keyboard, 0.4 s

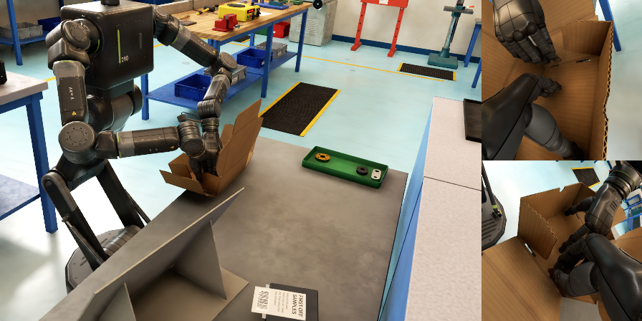R -75 730 1249, 18 98 -6, 12 3 99, 0, tips 18 46 121, 21 59 125, 5 56 124, -12 54 122, -28 56 109. L -65 762 1376, 1 100 -3, -18 3 98, 96, tips 15 14 122, 21 -106 124, 3 -109 124, -13 -107 121, -28 -103 103. Base. Camera 776, 4 46 89, 100 -8 0

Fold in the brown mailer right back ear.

R> d3 f26 w2 i1 e4 j10 L> d2 r26 w8 x5 thumb 0 -4 1 index 0 6 1 middle 1 5 0 ring 0 2 0 little 0 5 2
